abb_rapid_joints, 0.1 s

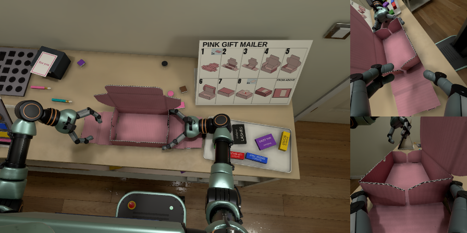R joints 13 7 60 79 -89 -17, 465 -79 42, -1 95 -31, 100 1 0, 126, tips 0 -86 139, 12 78 143, -12 78 143. L joints 0 23 104 67 -95 -17, 419 187 115, 1 -68 -73, -86 36 -35, 57, tips 0 38 137, 12 -36 138, -12 -36 138. Torso joints 766. Base. Camera 165 -139 1004, 34 2 -94, 7 -100 0
T_ROB_R: MoveAbsJ [13.3,7.4,59.9,79.2,-88.8,-17.1], vmax, fine, tool0;
T_ROB_R: g_MoveTo 126.1;
T_ROB_R: Set_thumb [0.0,-85.7,138.6];
T_ROB_R: Set_index [11.5,77.5,142.8];
T_ROB_R: Set_middle [-11.5,77.8,143.0];
T_ROB_L: MoveAbsJ [0.2,23.4,104.3,66.9,-95.1,-17.4], vmax, fine, tool0;
T_ROB_L: g_MoveTo 56.8;
T_ROB_L: Set_thumb [0.0,37.9,136.8];
T_ROB_L: Set_index [11.5,-36.2,137.7];
T_ROB_L: Set_middle [-11.5,-35.8,137.6];
Set_torso [766.0];
Set_base [0.0,0.0,0.0];

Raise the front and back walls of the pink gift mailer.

T_ROB_R: MoveAbsJ [13.7,7.2,58.2,78.9,-88.4,-18.3], vmax, fine, tool0;
T_ROB_R: Set_thumb [0.0,-70.1,144.8];
T_ROB_R: Set_index [11.5,64.5,147.5];
T_ROB_R: Set_middle [-11.5,65.3,147.6];
T_ROB_L: MoveAbsJ [-2.6,28.3,104.4,71.8,-91.9,-33.4], vmax, fine, tool0;
T_ROB_L: g_MoveTo 59.7;
T_ROB_L: Set_thumb [0.0,38.6,137.5];
T_ROB_L: Set_index [11.5,-37.7,138.1];
T_ROB_L: Set_middle [-11.5,-36.8,137.9];
Set_base [0.0,0.1,0.0];
